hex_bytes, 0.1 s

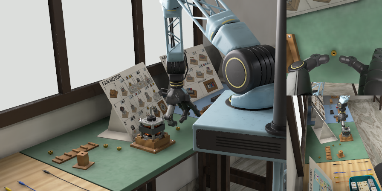R 124 691 1839, 0 100 0, 65 0 76, 26, tips 0 -26 157, 30 122 159, 0 24 160, -30 124 157. Base. Camera 1524, -2 29 96, 100 6 0

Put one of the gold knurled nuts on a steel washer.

80080182A800800800D3F800800800800800800800800800800800800800800800
